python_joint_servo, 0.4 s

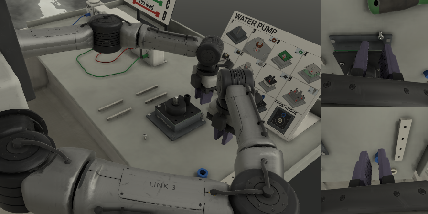R joints 83 49 -83 104 86 -93 47, 521 -251 110, 0 0 -100, 13 -99 0, 15. L joints 86 -3 -91 51 88 -88 43, 620 -65 83, -3 0 -100, -20 -98 0, 23. Torso joints 579. Base. Camera 31 -610 687, 47 62 -64, 80 -59 1
right.servo_j([1.457, 0.857, -1.456, 1.814, 1.507, -1.619, 0.816])
right.gripper.move(0.015)
left.servo_j([1.506, -0.058, -1.584, 0.894, 1.544, -1.542, 0.753])
left.gripper.move(0.023)
torso.move(0.579)
base.move(0.000, 0.000, 0.000)

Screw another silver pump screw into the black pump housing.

right.servo_j([1.461, 0.857, -1.455, 1.815, 1.511, -1.625, 0.818])
left.servo_j([1.480, -0.128, -1.608, 0.774, 1.541, -1.500, 0.724])
torso.move(0.576)
